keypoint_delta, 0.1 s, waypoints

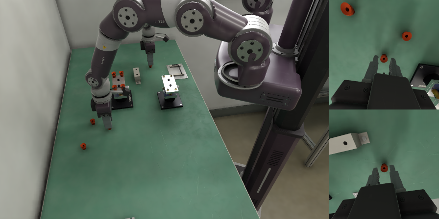R -81 695 1129, 0 100 0, -16 0 99, 29. L -229 694 672, 0 100 0, -15 0 99, 30. Base. Camera 1554, 0 68 73, 100 1 0

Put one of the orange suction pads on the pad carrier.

R501503500498499501498499501 L500500500500500500500500500 B500500500
